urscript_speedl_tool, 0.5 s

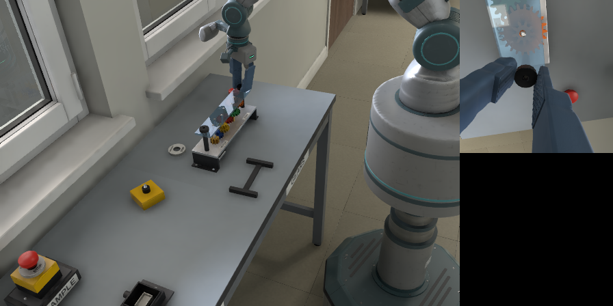R -29 729 1292, -6 100 7, -65 -9 75, 26. Base. Camera 858, -5 61 79, 100 8 0

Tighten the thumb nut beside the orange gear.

speedl(in_tool([-0.003, 0.000, 0.000, 0.00, -0.01, 0.23]), a=5)
rq_move(255)
set_base([0.000, 0.000, 0.000])
